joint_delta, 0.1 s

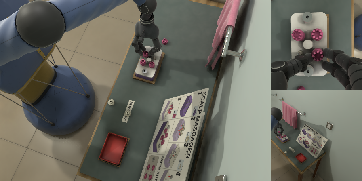R joints 126 -18 -115 87 -70 33 5, 643 297 88, 9 -21 -97, -99 -10 -8, 18, tips 0 -18 177, 15 21 178, -15 22 176. Torso joints 483. Camera 942 -239 1114, -23 30 -93, 87 48 -5

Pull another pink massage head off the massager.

R502496499499497499501485t500510496i500487495m500502502
